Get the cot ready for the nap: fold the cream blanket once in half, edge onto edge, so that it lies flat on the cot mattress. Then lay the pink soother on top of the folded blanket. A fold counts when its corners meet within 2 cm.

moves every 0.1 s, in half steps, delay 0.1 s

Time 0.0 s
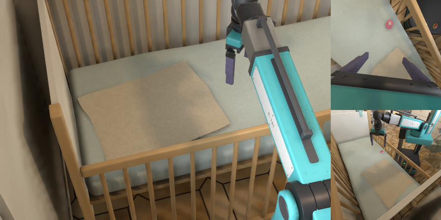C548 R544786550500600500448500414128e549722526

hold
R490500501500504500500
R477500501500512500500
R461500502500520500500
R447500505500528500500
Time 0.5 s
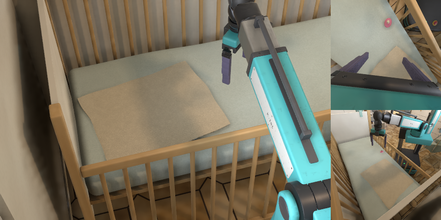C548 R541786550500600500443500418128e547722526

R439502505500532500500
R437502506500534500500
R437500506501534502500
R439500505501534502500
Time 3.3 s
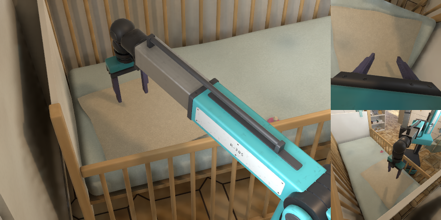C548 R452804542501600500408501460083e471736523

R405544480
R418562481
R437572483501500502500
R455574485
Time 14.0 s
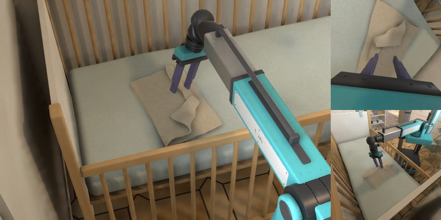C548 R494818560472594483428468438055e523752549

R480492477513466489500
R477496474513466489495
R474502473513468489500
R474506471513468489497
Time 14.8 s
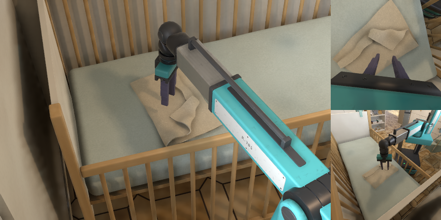C548 R484818549494600494463493407047e501748532

R481504479508478493500
R486504483506484494500
R493502492505490496500
R497500497502496499500
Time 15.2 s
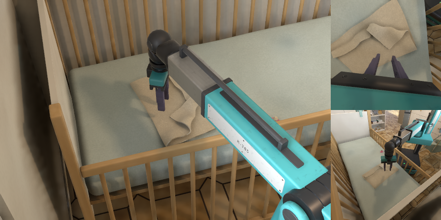C548 R480819545500600500477500403044e494749525

hold
hold
R506520494500498500500
R515538487500494500500
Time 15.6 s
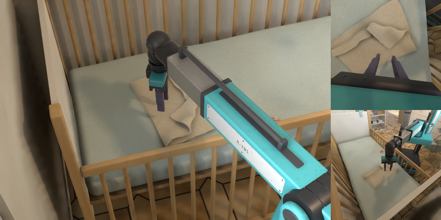C548 R480819544500600500478500402044e494749524

R517544486500494500500
R513538489500494500500
R508532493
R507526496
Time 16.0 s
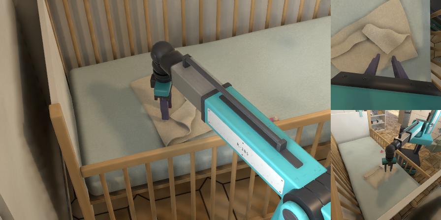C548 R483828542500600500482500402044e497756521

R523516494
R542504493
R552498491
R554498493
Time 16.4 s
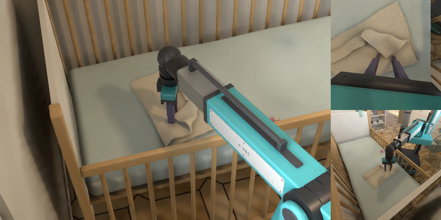C548 R489830540500600500483500402044e501759520

R552500491
R552500491
R552500491
R554500491
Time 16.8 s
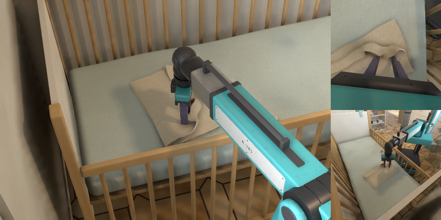C548 R500830539499600500483500402044e511759517

R554500491
R552498491
R550492492
R546484493
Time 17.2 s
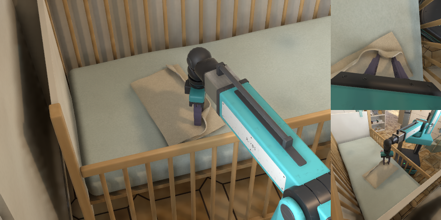C548 R512830537499600500483500402044e521759514

R540474493
R534460493499500498514
R518438498499506498500
R499420504500514500524
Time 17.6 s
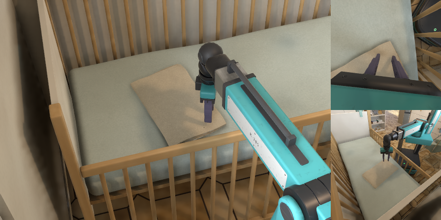C548 R520823535500600500482500402044e529754512

R486430509500524500500
R480450511500530500533
R478464511500534500500
R479464513500534500511
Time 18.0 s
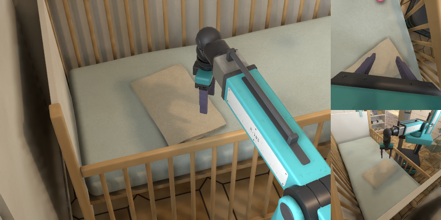C548 R517810537500600500465500407077e527743514

R479464513498534501500
R479464513498534501509
R478464511500536500500
R478466511500536500510
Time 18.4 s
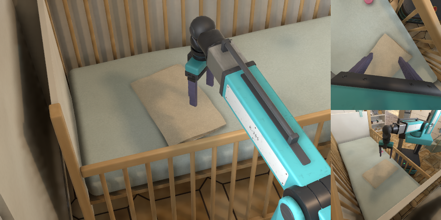C548 R512802540500600500442500419096e523736517

R478464511500534500500
R481464513500534500509
R481464513500534500500
R481466513500534500508
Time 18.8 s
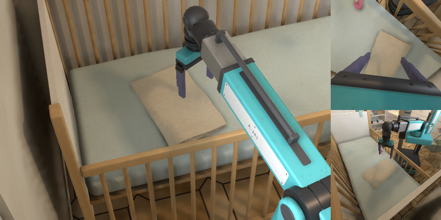C548 R508794542500600500423500436115e519729520

R480468511500530500500
R482472510500528500505
R486476509500524500500
R489482506500518500500
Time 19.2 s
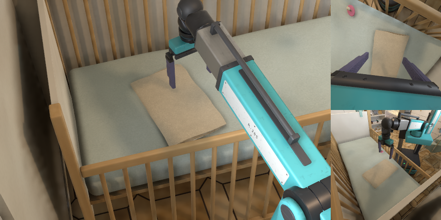C548 R504788545500600500411500455128e515724522

R493490504
hold
hold
hold
R520510496500502500494
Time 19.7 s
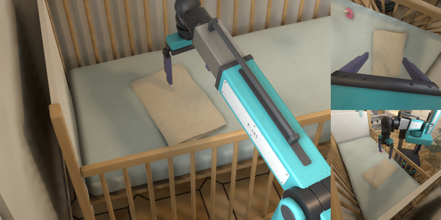C548 R503786545500600500408500460128e514721524

R544522492500502500484
R568534488498500501500
R583542483498500501473
R591546483
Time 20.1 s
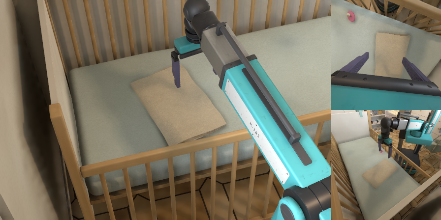C548 R511790544500600500408500461115e521725522

R591546483499500498489
R592546485
R592544485497500497493
R594540484495500497500
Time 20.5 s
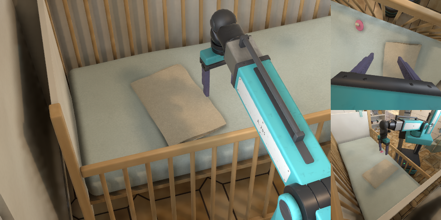C548 R531800540500600499408499461090e538734517

R596536484495500497492
R598534483494500496500
R598532483492500496493
R596532484492500496500
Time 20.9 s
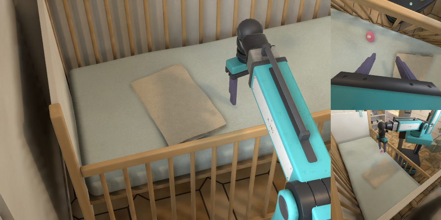C548 R551808537501600495408499461075e554741515

R596532484492500494495
R585528485492500494500
R573524487494500496497
R556518490497500497500
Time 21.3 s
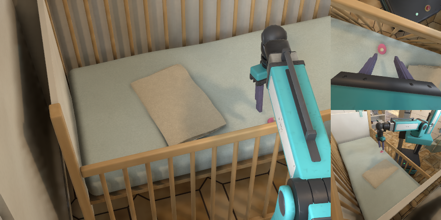C548 R571815533503599489408499461063e569746516

R540512493497500497500
R522506497
hold
hold
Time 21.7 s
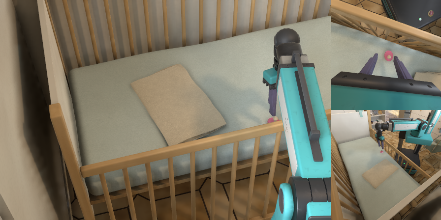C548 R580818531505599487408499461060e576749516

hold
R491514499
R482528497
R482540497500498500500
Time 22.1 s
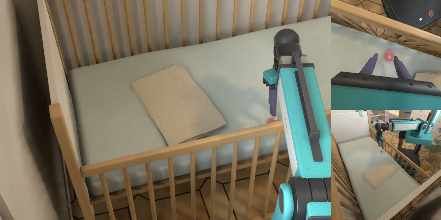C548 R579819531505599487408500461060e575750515

R488546495502498499497
R494544496
R499534496
R499518498
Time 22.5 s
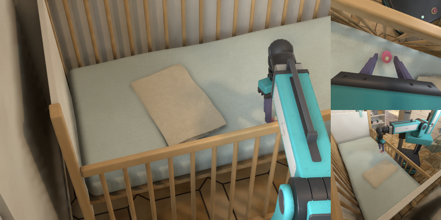C548 R576828530506599488408500460060e573757514

R500506500500500500497
hold
hold
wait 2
R500498500500500500460
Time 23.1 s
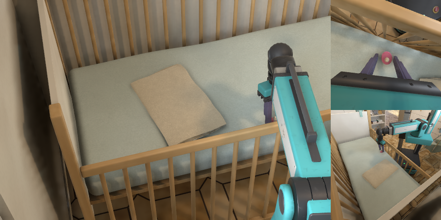C548 R576830530506599488408500460057e573759514

R502498499498500501460
R502500499498500501477
hold
hold
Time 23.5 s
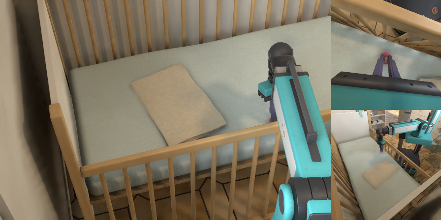C548 R577830530505599487408500460016e573759514

R496476501
R489452504502500499496
R468434511
R447434517
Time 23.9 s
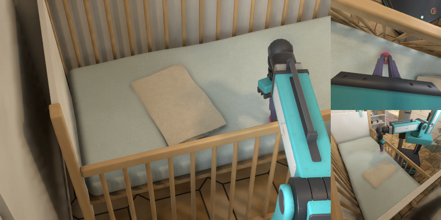C548 R576825531505599487408500460016e572755514

R423454527
R406480533
R398496535
R397498534
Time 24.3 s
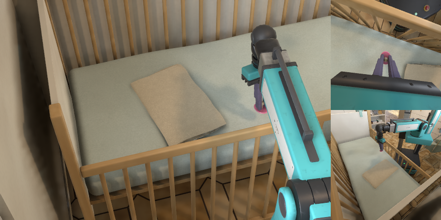C548 R561815536506599488408501460016e559747520

R397498534
R398498535
R398498535
R399498533
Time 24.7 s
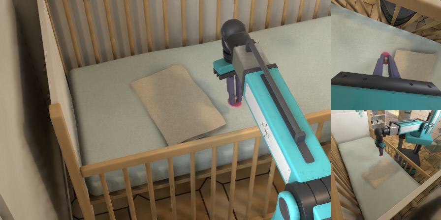C548 R539815543506599487408501460016e541747528

R399498533
R398498535
R398498535
R399500533
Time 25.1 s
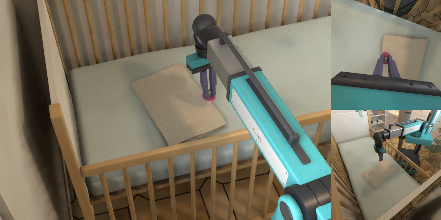C548 R517815551506599487408501460016e522746536

R403512532
R411526529
R437546520
R466558511
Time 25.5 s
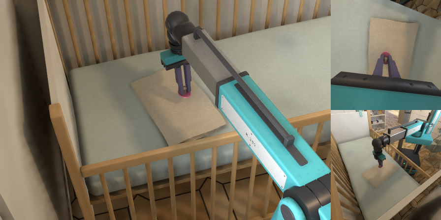C548 R497817557506599487408501460016e504748544

R487550506
R494534502
R498516501500502500500
hold
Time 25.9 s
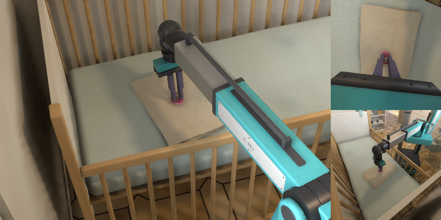C548 R492827559506599488408500460016e500757546

hold
hold
R502502499500498500528
R502500499500498500535
R501482502
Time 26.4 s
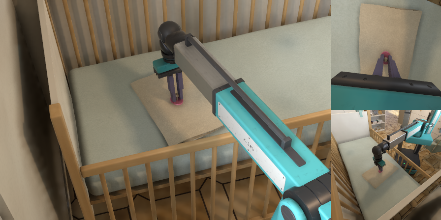C548 R492828559505599487408500460016e500757546

R500458506500500500540
R499432509502500499540
R497414509503500501533
R497408505507500502500
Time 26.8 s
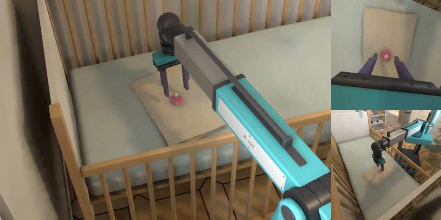C548 R492817560505599488408500460075e500750546

R499408504510500505513
R499412503512500505500
R499420503510500505508
R499430503509500503500
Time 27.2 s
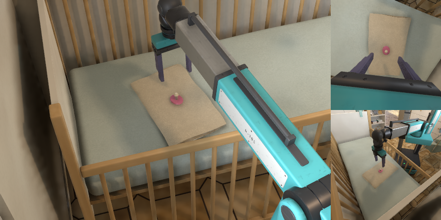C548 R491798561502600496408500460099e501733543

R499442503508500504500
R498468501
hold
R501500502
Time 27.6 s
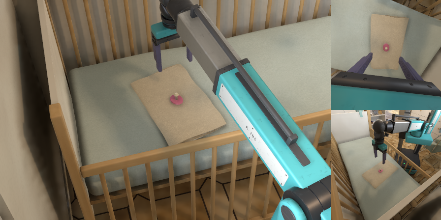C548 R491788562500600500408500460099e503723540

hold
R500500500
hold
hold
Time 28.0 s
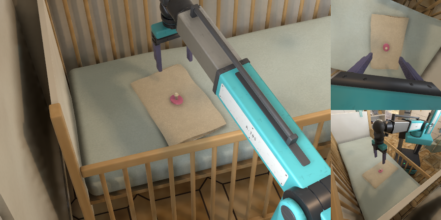C548 R491788562500600500408500460099e503723540

hold
hold
hold
hold
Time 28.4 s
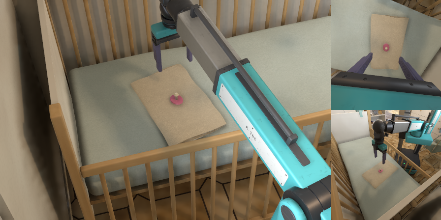C548 R491788562500600500408500460099e503723540

done
